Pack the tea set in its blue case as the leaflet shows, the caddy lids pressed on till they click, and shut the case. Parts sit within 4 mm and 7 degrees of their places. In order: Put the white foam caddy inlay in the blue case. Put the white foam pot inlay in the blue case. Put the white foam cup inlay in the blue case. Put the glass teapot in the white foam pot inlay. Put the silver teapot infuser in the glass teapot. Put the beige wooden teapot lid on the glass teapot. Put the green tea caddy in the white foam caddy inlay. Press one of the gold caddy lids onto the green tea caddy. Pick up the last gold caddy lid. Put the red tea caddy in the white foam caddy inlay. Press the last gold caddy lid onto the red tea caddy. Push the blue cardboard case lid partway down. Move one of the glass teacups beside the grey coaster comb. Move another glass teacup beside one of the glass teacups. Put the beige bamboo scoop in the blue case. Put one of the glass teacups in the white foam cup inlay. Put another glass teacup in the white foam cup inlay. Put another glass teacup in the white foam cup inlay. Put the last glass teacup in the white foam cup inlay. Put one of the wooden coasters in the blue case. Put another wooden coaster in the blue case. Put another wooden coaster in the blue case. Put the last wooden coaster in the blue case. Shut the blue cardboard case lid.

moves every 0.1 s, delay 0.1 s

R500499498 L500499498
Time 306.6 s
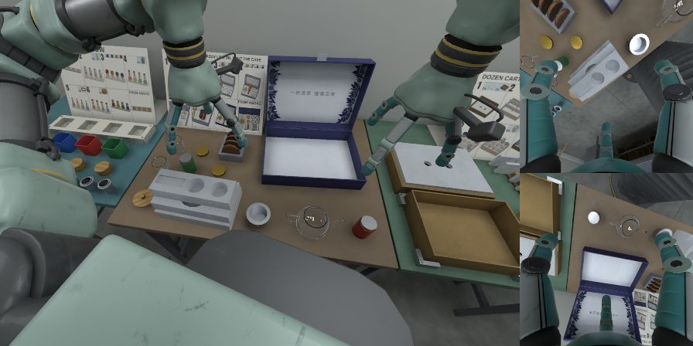C552 R565570316500600500407500537142t500418647i571541647m429541647e618526272 L474576334500600500593500462142t500582647i571459647m429459647e406536330 E522552

Le500496499
Le499489497
Le498483494
L501498499e497479493
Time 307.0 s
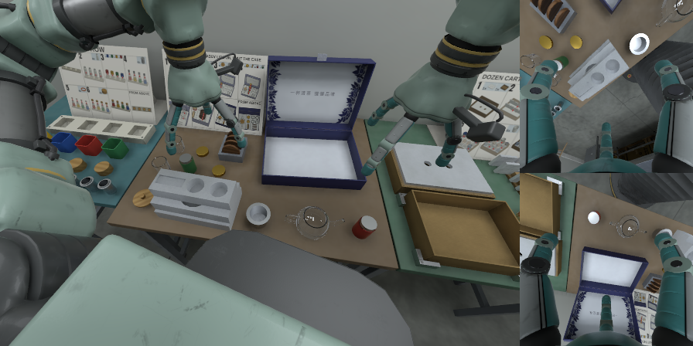C552 R565570316500600500407500537142t500418647i571541647m429541647e618526272 L473576334500600500593500462142t500582647i571459647m429459647e406535330 E522552

Le498478492
R501498499 Le498477492
Le499477492
Le499478491
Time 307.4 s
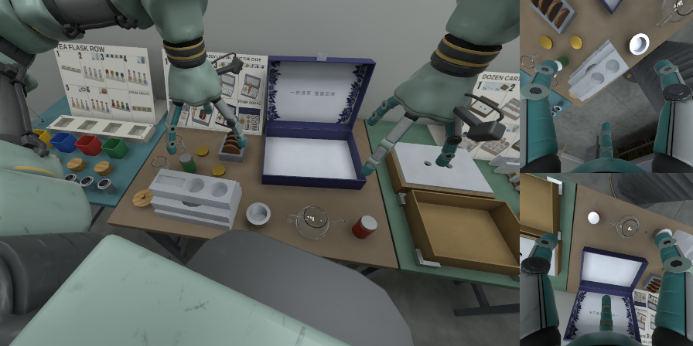C552 R565570316500600500407500537142t500418647i571541647m429541647e618526272 L474576334500600500593500462142t500582647i571459647m429459647e405528327 E522552

L496500498500504500500
L491501498500508500500
L485502498500514500500
L480502498501518500500
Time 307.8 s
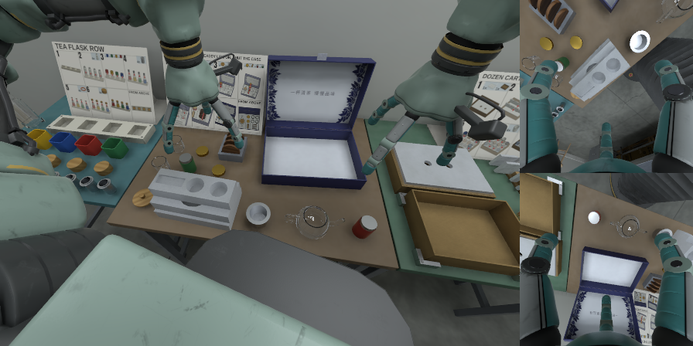C552 R565570316500600500407500537142t500418647i571541647m429541647e618526272 L472576334500600500591500457142t500582647i571459647m429459647e403522324 E522552

L477503498501521500500
L476504497500522500500
L476504497500523500500
L477504498500522500500
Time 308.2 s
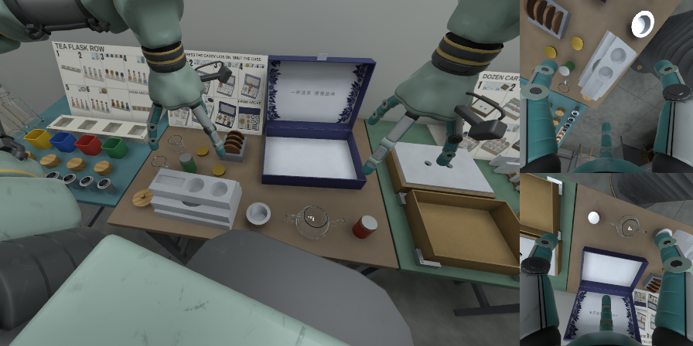C552 R565570316500600500407500537142t500418647i571541647m429541647e618526272 L464577334500600500578500437142t500582647i571459647m429459647e397525320 E522552

L477504498500522500500
L477503498500522500500
L477503497500522501500
L477504498500522501500
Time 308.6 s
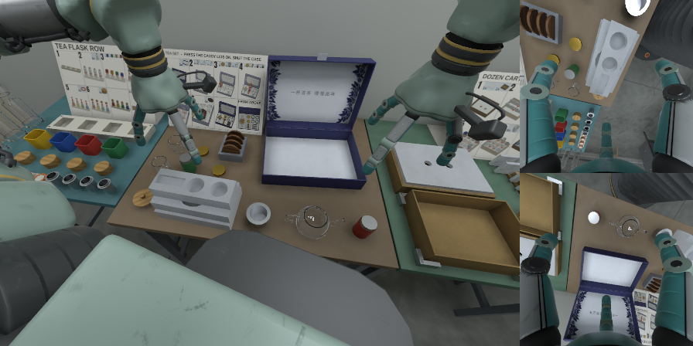C552 R565570316500600500407500537142t500418647i571541647m429541647e618526272 L456579333501600500559500419142t500582647i571459647m429459647e390528315 E522552

L477504497500522501500
L477504497500522500500
L477504497501522500500
L477504498500522500500
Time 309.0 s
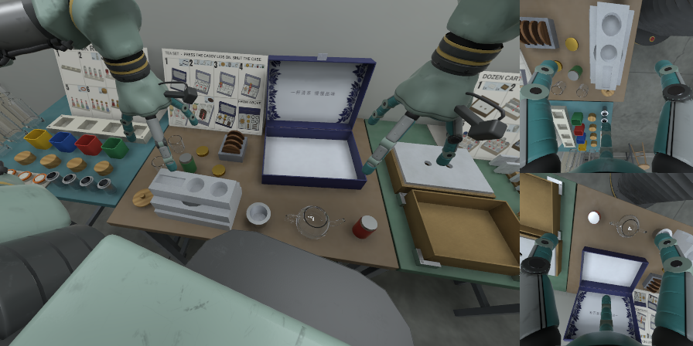C552 R565570316500600500407500537142t500418647i571541647m429541647e618526272 L448581333500600500536500407142t500582647i571459647m429459647e384532310 E522552

L477504498500523500500
L477503498500523500500
L477503498500522500500
L477503498501522501500
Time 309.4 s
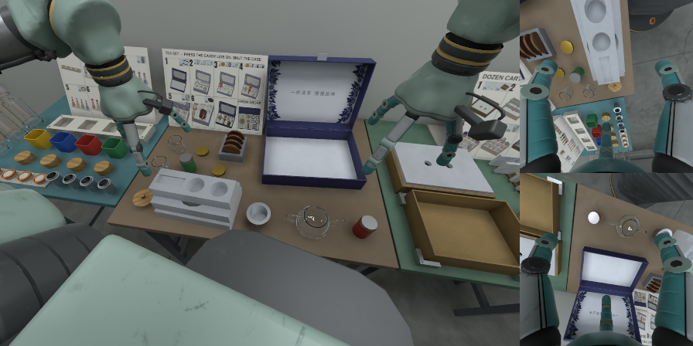C552 R565570316500600500407500537142t500418647i571541647m429541647e618526272 L440583333501600500510500401142t500582647i571459647m429459647e379537304 E522552

L478504498500520501500
L481503497500519501500e491509487
L486502498500514500500e494502489
L490500498501510500500e495496490
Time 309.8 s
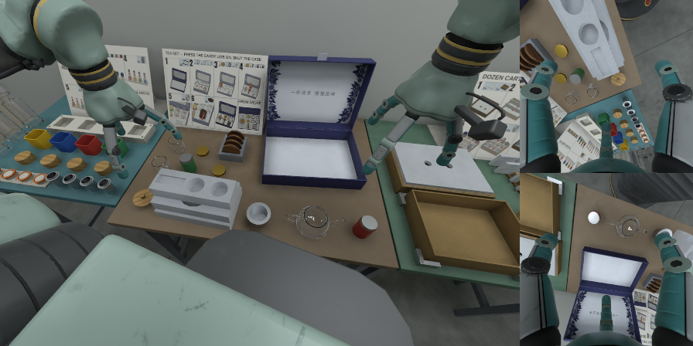C552 R565570316500600500407500537142t500418647i571541647m429541647e619526272 L433585333501600500487500401142t500582647i571459647m429459647e375543299 E522552

L493499498500507500500
L496499498e498494496
hold
hold
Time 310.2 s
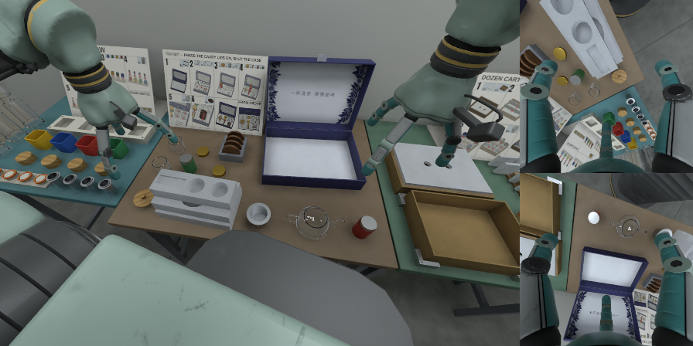C552 R565571316500600500407500537142t500418647i571541647m429541647e619526272 L431586333501600500479500402142t500582647i571459647m429459647e373543296 E522552

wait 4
L500498498
L500497497
hold
hold
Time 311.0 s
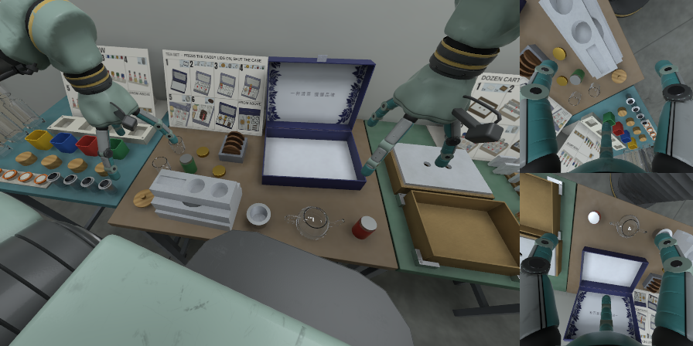C552 R565571316500600500407500537142t500418647i571541647m429541647e619526272 L431586333501600500479500402142t500582647i571459647m429459647e373543296 E522552

hold
E499500
L500498498 E487497
E464491
E435484
